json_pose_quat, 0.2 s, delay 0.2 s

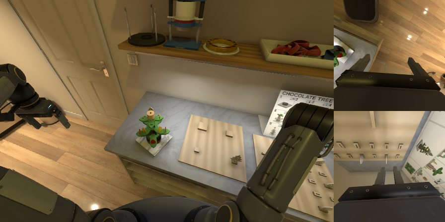R 363 -762 1002, -13 -56 -82, 97 -22 0, 22. L 400 463 1163, 0 0 -100, 0 100 0, 110. Base. Camera 54 -3 1586, 70 -2 -71, -3 -100 0
{"right": {"position": [0.363, -0.762, 1.002], "rotation": [0.186, 0.746, 0.595, -0.234], "gripper": 0.022}, "left": {"position": [0.400, 0.463, 1.163], "rotation": [0.001, 0.000, -1.000, 0.000], "gripper": 0.110}, "base": [0.000, 0.000, 0.000]}

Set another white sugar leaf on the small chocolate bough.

{"right": {"position": [0.336, -0.831, 0.983], "rotation": [0.171, 0.784, 0.543, -0.248]}, "left": {"position": [0.400, 0.463, 1.164]}}
